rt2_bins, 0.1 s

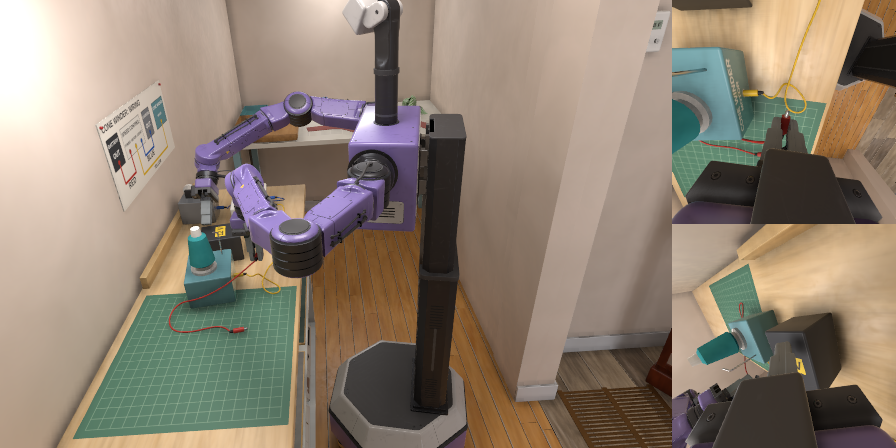R 591 84 114, -15 69 -71, 15 -69 -71, 0. L 371 251 117, 0 0 -100, -99 -16 0, 10. Base. Camera -46 1185 770, 18 -85 -50, -98 -18 -5

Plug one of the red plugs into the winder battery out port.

0 128 128 127 128 128 128 254 129 122 128 128 128 141 254 128 128 128
